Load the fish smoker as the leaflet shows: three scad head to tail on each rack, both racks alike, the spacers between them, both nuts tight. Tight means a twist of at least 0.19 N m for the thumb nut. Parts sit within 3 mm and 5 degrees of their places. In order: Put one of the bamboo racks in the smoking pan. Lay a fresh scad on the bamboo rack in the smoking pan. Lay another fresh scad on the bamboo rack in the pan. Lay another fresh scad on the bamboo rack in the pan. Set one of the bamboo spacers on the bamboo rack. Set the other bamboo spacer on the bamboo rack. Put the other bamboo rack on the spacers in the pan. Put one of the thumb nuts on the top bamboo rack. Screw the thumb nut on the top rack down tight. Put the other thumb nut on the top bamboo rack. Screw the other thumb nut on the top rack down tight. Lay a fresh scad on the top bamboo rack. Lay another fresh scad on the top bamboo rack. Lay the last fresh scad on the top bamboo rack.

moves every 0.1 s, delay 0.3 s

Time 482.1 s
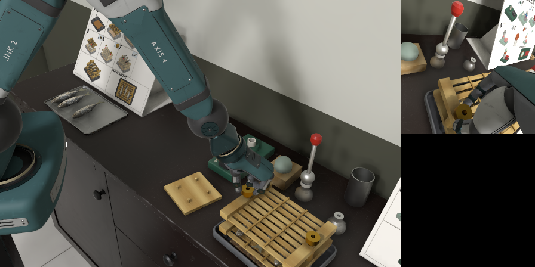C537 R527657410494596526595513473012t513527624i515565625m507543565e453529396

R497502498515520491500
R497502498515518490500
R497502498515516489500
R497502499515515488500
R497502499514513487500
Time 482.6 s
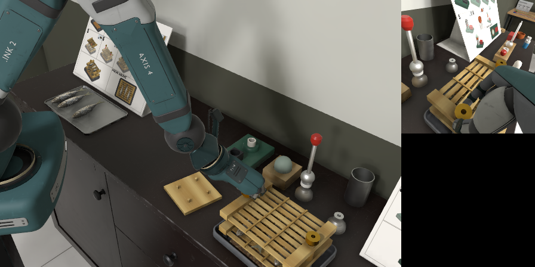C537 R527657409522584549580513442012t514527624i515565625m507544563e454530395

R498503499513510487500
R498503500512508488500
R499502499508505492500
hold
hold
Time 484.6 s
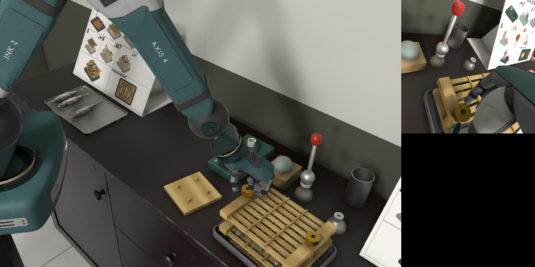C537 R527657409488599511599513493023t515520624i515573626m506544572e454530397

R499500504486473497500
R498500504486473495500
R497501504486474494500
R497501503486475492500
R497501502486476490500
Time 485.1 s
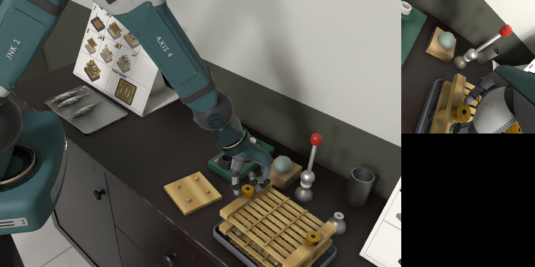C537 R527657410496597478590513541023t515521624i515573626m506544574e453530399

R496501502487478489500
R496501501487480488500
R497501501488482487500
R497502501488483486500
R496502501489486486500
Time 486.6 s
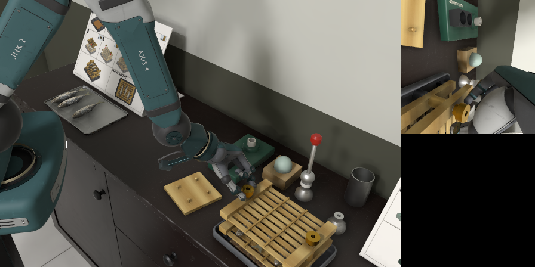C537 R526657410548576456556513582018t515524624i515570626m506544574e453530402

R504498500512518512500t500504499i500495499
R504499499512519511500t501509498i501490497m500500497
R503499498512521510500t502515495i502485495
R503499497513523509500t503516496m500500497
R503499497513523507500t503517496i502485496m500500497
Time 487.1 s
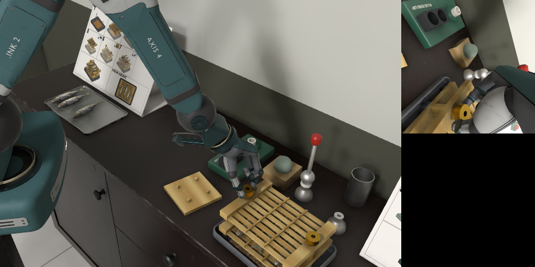C537 R527657410515592464576513564013t514526624i515565625m506544574e453529400

R502499497513524506500m500500497
R501500497513525505500i502486496m500500497
R501500497513526503500t502515496i502487496m500500497
R501500496513526502500t502512497i502489497m500500497
R500500496513525501500t502510498i501491498m500500497
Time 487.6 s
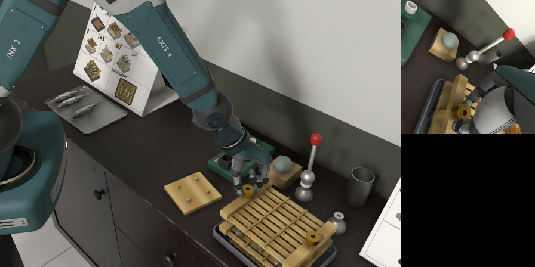C537 R527657410490599488595513527012t514527624i515564625m506544569e454530398

R500500497514525500500t503508498i501493498m500500497
R499500497514526498500t503507498i501494498m500500497
R499501496514525497500t503506499i501495499m500501498
R498501497515524495500t503507499m500501500
R498501497515523494500t503511498i501491498
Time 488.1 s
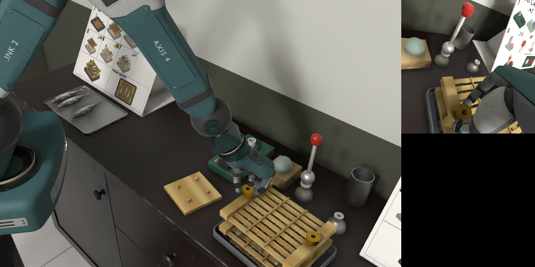C537 R527657410491598519597513482013t514527624i515565625m507544564e454530396

R498501497515521493500t504515496i502487496
R498501498515520491500t503513497i501488497m500500499
R497502498515518490500t503511497i501490497
R497502498515516489500i501491498
R497503499514514488500t503509498i501492498
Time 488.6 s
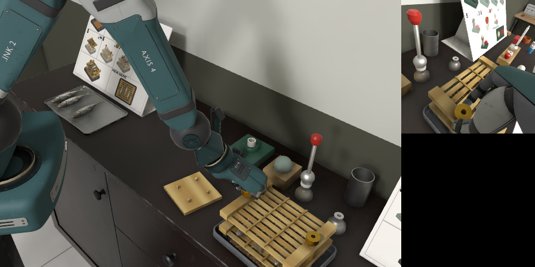C537 R527657409516587546583513446013t514527624i515564625m507545564e454530395

R497503499514512487500
R498503499513511487500
R498503499512509488500
R499502500507505493500
R500501500
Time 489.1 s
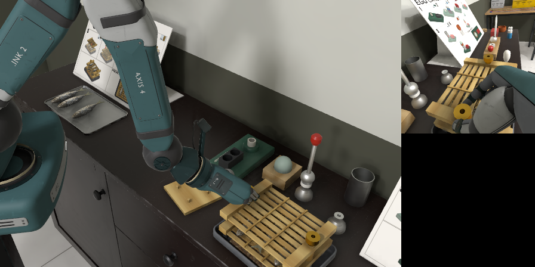C537 R526657409547566559570513430013t514527624i515565625m507545563e461536396

hold
R500500500500500500500
R501500500499500501500t502507498i501494498
R502499501495496506500t501502500i500498500
R502498501489493511500t500499500i500501500
R503497501486489513500t500497500i500504500
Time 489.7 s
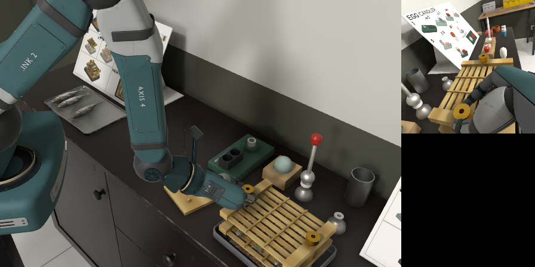C537 R526658409553559561568513428013t514527624i515564625m507545563e464538396

R503497501485487514500t500495500i500505500
R503497502484485514500t500493500i500508500m500498503
R503497502484483512500t501496500i500506500m500498507
R504497502484480511500t501499500m500498508
R504498502483478510500i500501500m500500506
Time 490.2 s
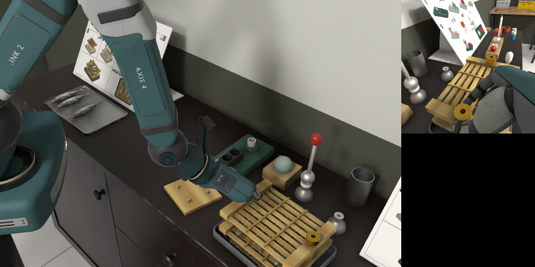C537 R527657409528580552577513438019t514522624i515569625m507545563e455531395

R503498502484476508500m500501505
R502499503484475506500
R501499504485474504500
R501499504485473502500
R501499504485472501500
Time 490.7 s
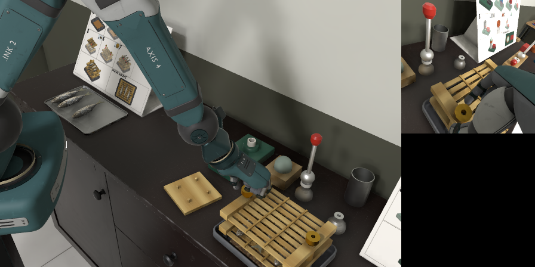C537 R527657409496596528594513470023t515520624i515574625m507543573e453530396

R500500504485472500500
R499500503486473498500
R499500504486473496500
R499500504486473495500
R498501503486474494500
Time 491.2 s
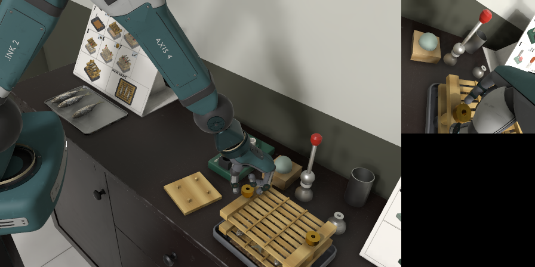C537 R527657410488599494598513518023t515520624i515574625m507543574e454530398

R497501503486475492500
R497501503487476491500
R496501502487478490500
R496501501487479488500
R496502501488481487500
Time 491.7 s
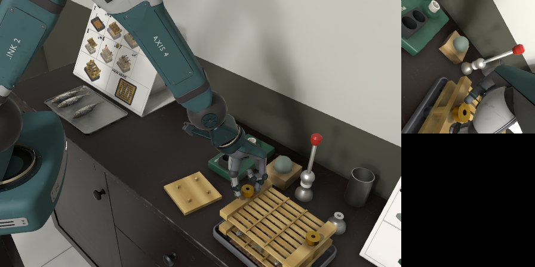C537 R527657410510594466579513560023t515520624i515574625m507543574e453529400

R496502501489484486500
R497502500490486486500
R497502500490488486500
R498502499494493491500
hold
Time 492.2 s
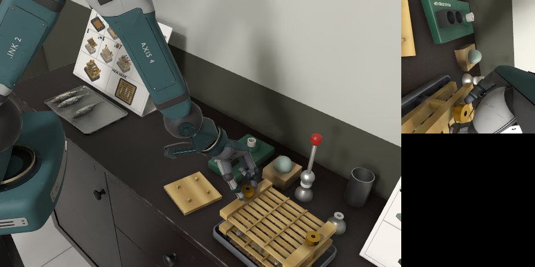C537 R526657410546577456557513581023t515520624i515574625m507543574e453530402

hold
hold
R501499500504505506500t500505500i500495500
R502498500508510512500
R503497500510512514500t500505500i500494500
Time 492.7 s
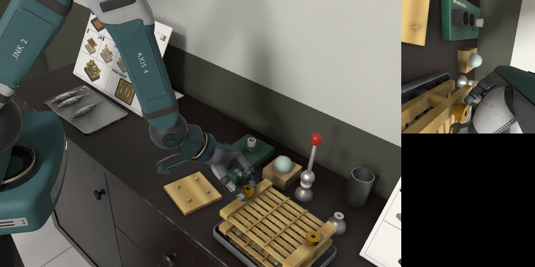C537 R526657410557568455551513585023t515520624i515574625m507543574e455531402

R504498500510514514500t500504500i500494500
R504498499511516513500t500504500
R504498499512518512500t500502499i500497499
R503498499512520511500t500507498i501492498m500500499
R503498499512521510500t501513496i502487496m500500497
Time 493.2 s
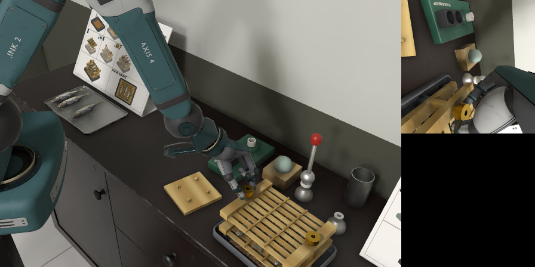C537 R526657410531585458565513575014t515526624i515567626m507543574e452529400

R502498498512522508500t502513497
R502499498513523507500t502511497i501490497m500500497
R502499498513524506500t503512497i502489497m500500497
R501499497513525505500t503514496i502487496m500500497
R500499496513526503500t503515496m500500497
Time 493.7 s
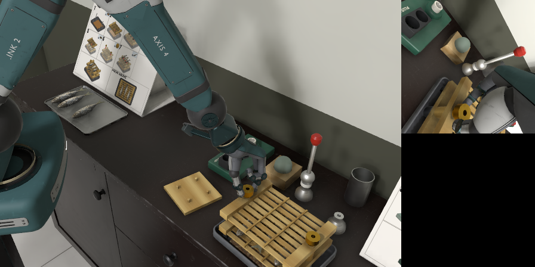C537 R527657410500597474587513547012t514527624i515565625m507544571e453530399

R500500496513526502500i502486496m500500497
R500500497514526501500m500500497
R499499497514526499500
R499500497514525498500t505514496m500500497
R499500497514525497500
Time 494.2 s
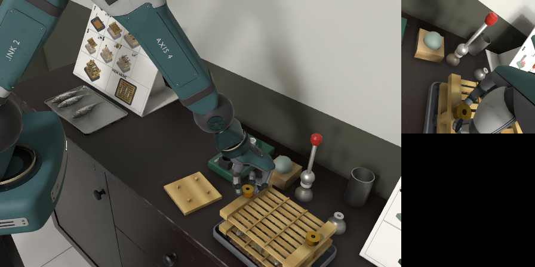C537 R527657410487599503599513504012t514527624i515565625m507544567e454530397

R498500497514524496500
R498501497515523494500m500501499
R498501498515521492500
R498501498515520491500
R497502498515518490500
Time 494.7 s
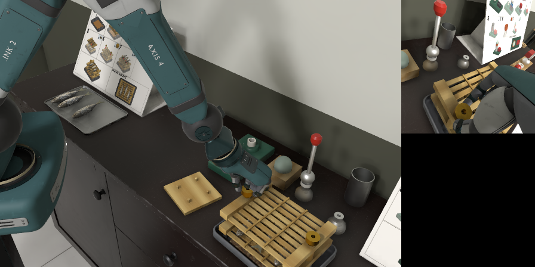C537 R527657409500594534591514462012t514527624i515565625m507544563e453529396

R497502498515516488500
R497502499515514488500
R497502499514512488500
R498502499513510487500
R498503499512509488500t505515496i501487496
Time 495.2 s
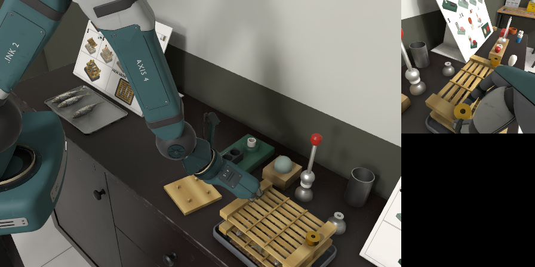C537 R526657409532578554576513436012t514527624i516565625m507545563e457532395

R499502500508505493500
hold
R500500499
R500500500500500500500
hold
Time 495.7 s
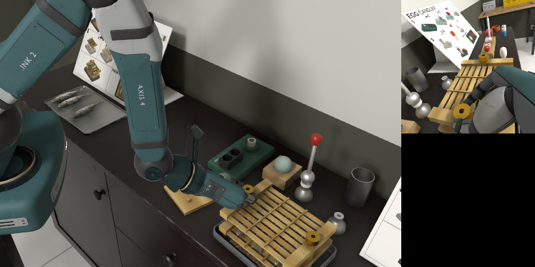C537 R526657409553559561568514428012t515527624i515565625m507545563e465538396

R501500500499499501500t503511497i501491497
R502499501494496506500t501504499i500497499
R502497501489493511500t500499500i500501500
R503497501486490513500t500497500i500503500
R504497501485487514500t500495500i500505500
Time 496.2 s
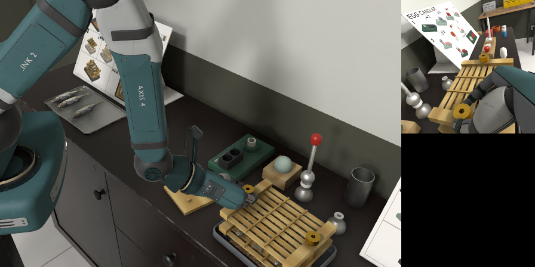C537 R526658409550563560569513429013t515527624i515565625m507545563e463537396

R503497502484485514500t500494500i500508500m500499505
R502497502484483513500i500506500m500498507
R503497502483480511500t500498500m499498508
R503498502483478509500m499500506
R503499502484477508500i500500501m499501505
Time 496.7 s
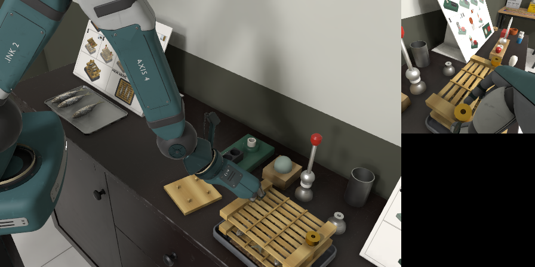C537 R527657409517587547582513445023t515520624i515573625m507543567e454530395

R502499503484475506500m500501503
R502499504484474504500
R501499504485473503500
R501500504485472501500
R500500504485472499500
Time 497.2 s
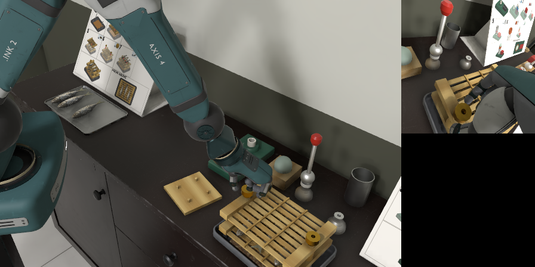C537 R527657409490598518598513483024t515520624i515574626m506543574e453530396

R499500504486472498500
R498500504486473497500
R498500504486473495500
R497500503486474494500
R497500503486475492500
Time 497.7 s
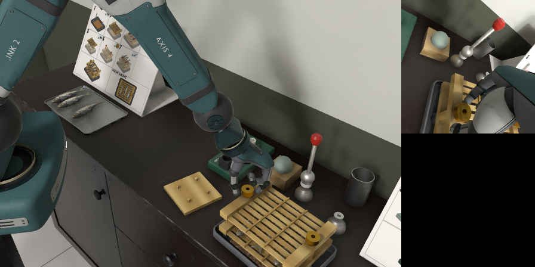C537 R527657410492598484594513532024t515520624i515574626m506543574e454530398

R497501503487476491500
R496501502487478489500
R496501501487479488500
R496501501488481487500
R497502501489484486500
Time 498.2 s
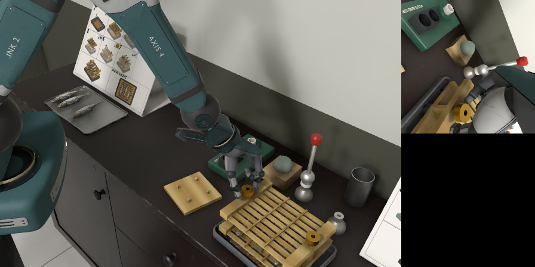C537 R526657410521590461572513568024t515520624i515574626m506543574e452529400

R497503501490486486500
R497502500490488486500
R498501500494493491500
hold
hold
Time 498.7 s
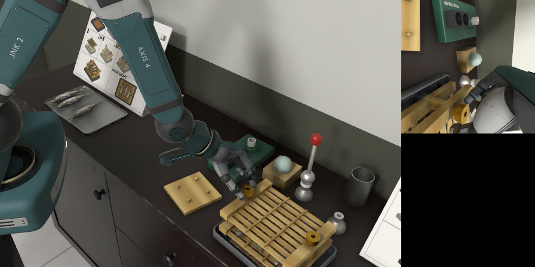C537 R526657410555571455552513584024t515520624i515574626m506543574e454531402

R502499499504505506500t500505501i500493500
R503499499508510512500t500509501
R503498500510512514500t500504500i500493499
R503498500510514514500t500505500i500495500
R503498499511516513500t500503499i500494499
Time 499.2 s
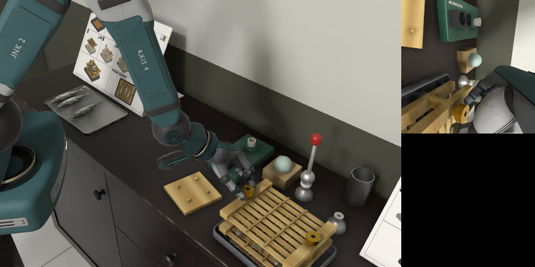C537 R526657410548576456556513582018t515524625i515569626m506543574e453530402

R503498499511518512500t501510498i501489498m500500498
R503498499512519511500t502515496i503484495m500500497
R503499498512521510500m500500497
R503499497513523508500t502515496i502485495m500500497
R502498497513524507500t502514497i501486496m500500497
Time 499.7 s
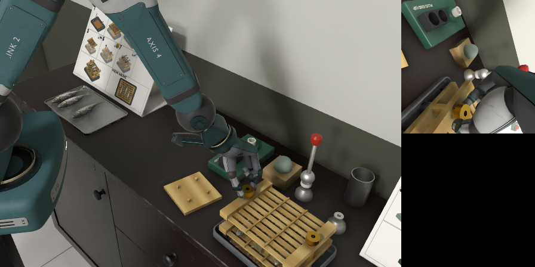C537 R526657410514592464576513564012t515527624i515565626m506543572e452529400

R501499497513524506500t502515496i501486496m500500497
R501499497513525505500t503514496m500500497
R501499496513525503500t503512497i502487496m500500497
R501500496513526502500t503510498i502488497m500500497
R500500496514526501500t502508498i501490497m500500497
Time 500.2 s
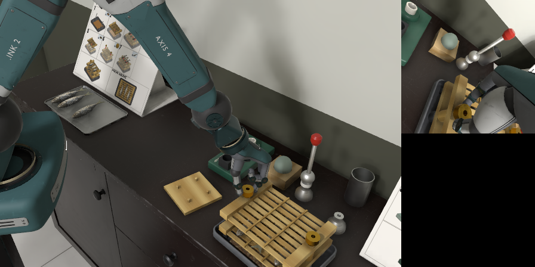C537 R527657410490599488595513527011t514528624i515565626m506544568e453530398

R499500496514525500500i501491498
R499500496514525499500t502507498m500501498
R498500496514525497500i501491498
R498500497514524495500
R498501497515523494500
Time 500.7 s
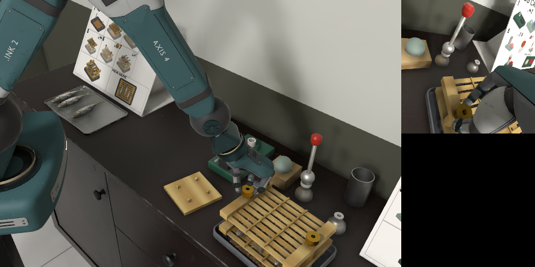C537 R527657410490598519597513482012t514527624i515565626m507544564e453530396

R497501497515521493500t502509498i502490497
R496501497515520492500t502510498i502489497
R496501498515518490500i502488497
R497502498515516489500t503512497i502487496
R497502498515514488500i502486496
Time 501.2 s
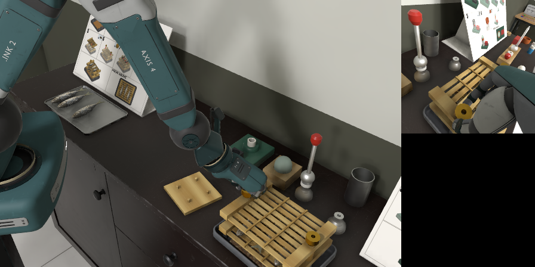C537 R527657409516588546583513446012t514527624i515565626m506545563e454530395

R497502499514513487500i502488496
R497503499513510487500t503511498i501488497
R497503499512508488500
R498501500508505493500t503513497i502487496
Rt503512497i502488496
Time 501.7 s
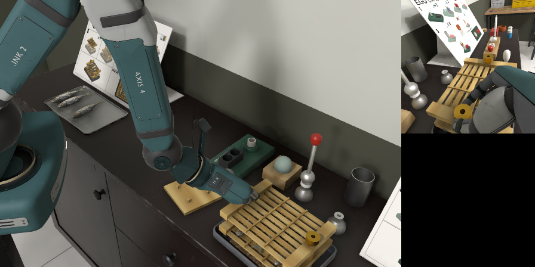C537 R526657409547566559570513430012t515527624i516565625m506545563e461535396

R500500500t502509498i501490497
Rt502507498i500491498
R500500500499499501500t502506499i501493499
R501499501494496506500t501502500i501498500
R502498501489492511500t500499500i501501500
R503498501486489513500t499497500i500503500
